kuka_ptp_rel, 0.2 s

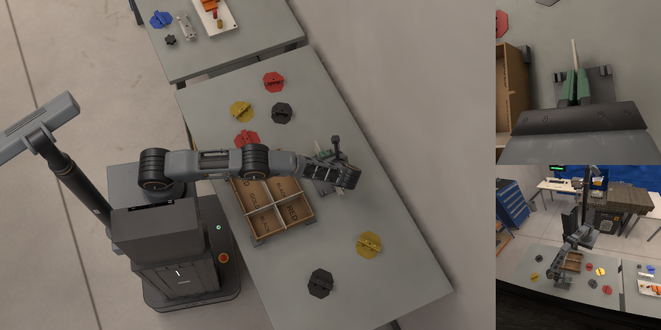R joints 100 72 45 44 87 56, 91 -585 61, 73 16 -67, 22 -98 0, 3. Torso joints 533. Base. Camera -542 -162 1613, 38 -8 -92, -18 -98 2

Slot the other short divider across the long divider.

PTP_REL {A1 0.40, A2 -6.53, A3 7.91, A4 1.13, A5 -2.50, A6 0.56}
GRIP(0.3)
